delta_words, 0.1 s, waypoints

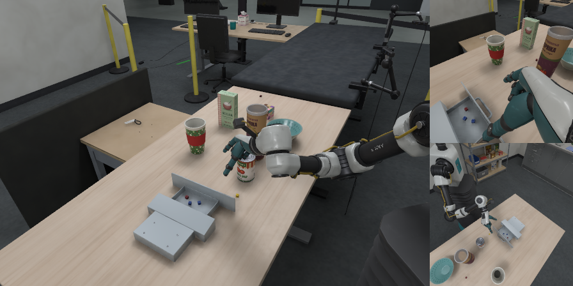R 14 558 736, -61 79 1, 1 -1 100, 72, tips 15 -12 123, 15 105 124, 6 43 74, -10 40 66, -21 39 60. Camera 740, -2 55 83, 100 4 0

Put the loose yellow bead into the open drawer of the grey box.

R right 18 down 19 away 3 cw 6 tipleft 2 open 1t500500500i500500501m500500500r500500500l500500500
